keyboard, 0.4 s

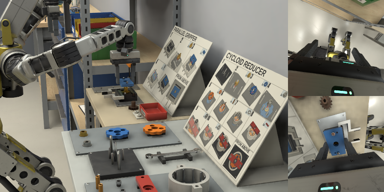R -79 501 1844, 0 100 0, -97 0 -25, 49. L -422 361 2205, 0 100 0, 38 0 -92, 110. Base. Camera 584, 0 29 96, 100 1 0

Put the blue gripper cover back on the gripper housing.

R> d1 f11 w9 x10
